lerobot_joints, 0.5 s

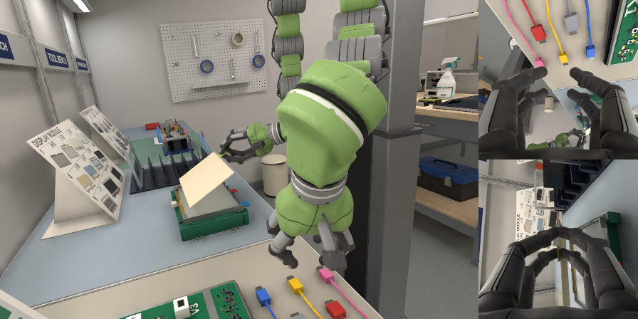R joints -74 -17 37 66 60 132 40, 378 1 145, 80 -53 -29, -34 0 -94, 0, tips 18 -4 145, 18 5 146, -18 6 146, -18 -5 146. L joints 53 -1 58 34 128 153 -126, 339 459 99, -9 -44 -90, 98 -21 0, 31, tips 18 23 146, 18 -23 146, -18 -23 146, -18 22 146. Torso joints 848. Base. Camera 494 805 371, -18 -94 -30, -97 22 -10
{"right_j1.pos": -73.7, "right_j2.pos": -17.1, "right_j3.pos": 36.8, "right_j4.pos": 65.7, "right_j5.pos": 60.2, "right_j6.pos": 132.4, "right_j7.pos": 40.2, "right_grip.pos": 0, "right_thumb_x.pos": 18.4, "right_thumb_y.pos": -4.0, "right_thumb_z.pos": 144.9, "right_index_x.pos": 18.4, "right_index_y.pos": 4.9, "right_index_z.pos": 145.5, "right_middle_x.pos": -18.4, "right_middle_y.pos": 6.4, "right_middle_z.pos": 145.6, "right_ring_x.pos": -18.4, "right_ring_y.pos": -4.7, "right_ring_z.pos": 145.7, "left_j1.pos": 52.8, "left_j2.pos": -0.8, "left_j3.pos": 57.5, "left_j4.pos": 34.4, "left_j5.pos": 127.9, "left_j6.pos": 152.9, "left_j7.pos": -126.3, "left_grip.pos": 24, "left_thumb_x.pos": 18.3, "left_thumb_y.pos": 23.2, "left_thumb_z.pos": 146.5, "left_index_x.pos": 18.4, "left_index_y.pos": -23.4, "left_index_z.pos": 146.2, "left_middle_x.pos": -18.4, "left_middle_y.pos": -23.2, "left_middle_z.pos": 146.1, "left_ring_x.pos": -18.4, "left_ring_y.pos": 22.2, "left_ring_z.pos": 146.1, "t1.pos": 847.5, "forward.pos": 0.0, "left.pos": 0.0, "turn_left.pos": 0.0}

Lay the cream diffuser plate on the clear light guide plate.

{"right_j1.pos": -72.9, "right_j2.pos": -13.9, "right_j3.pos": 33.7, "right_j4.pos": 62.2, "right_j5.pos": 61.6, "right_j6.pos": 130.3, "right_j7.pos": 43.0, "right_grip.pos": 0, "right_thumb_x.pos": 18.4, "right_thumb_y.pos": 23.2, "right_thumb_z.pos": 125.3, "right_index_x.pos": 18.4, "right_index_y.pos": -34.4, "right_index_z.pos": 113.5, "right_middle_x.pos": -18.4, "right_middle_y.pos": -34.3, "right_middle_z.pos": 113.8, "right_ring_x.pos": -18.4, "right_ring_y.pos": 35.9, "right_ring_z.pos": 112.1, "left_j1.pos": 52.8, "left_j2.pos": -0.8, "left_j3.pos": 57.6, "left_j4.pos": 34.3, "left_j5.pos": 127.9, "left_j6.pos": 152.9, "left_j7.pos": -126.3, "left_grip.pos": 24, "left_thumb_x.pos": 18.3, "left_thumb_y.pos": 23.2, "left_thumb_z.pos": 146.5, "left_index_x.pos": 18.4, "left_index_y.pos": -23.2, "left_index_z.pos": 146.2, "left_middle_x.pos": -18.4, "left_middle_y.pos": -23.3, "left_middle_z.pos": 146.1, "left_ring_x.pos": -18.4, "left_ring_y.pos": 22.3, "left_ring_z.pos": 146.0, "t1.pos": 847.5, "forward.pos": 0.0, "left.pos": 0.0, "turn_left.pos": 0.0}
